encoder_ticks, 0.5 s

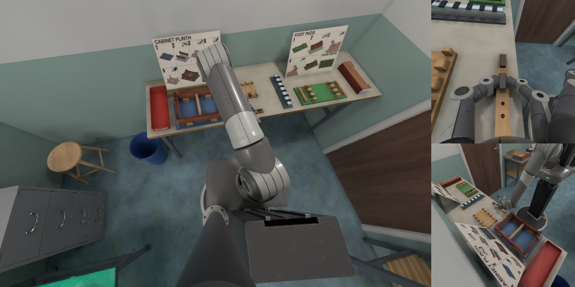R joints -23 66 -18 100 136 -47 71, 586 -140 39, 6 -76 -64, -99 -11 3, 11, tips 0 -19 175, 30 122 159, 0 15 178, -30 123 159. Torso joints 880. Base. Camera -3 153 903, 37 -2 -93, -6 -100 0
1787,2795,1845,3184,3596,1510,2855,11,0,-19,175,30,122,159,0,15,178,-30,123,159,880,0,0,2048

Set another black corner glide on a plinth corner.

1787,2767,1844,3201,3598,1503,2845,0,0,-14,173,30,107,170,0,6,174,-30,107,170,880,0,0,2048
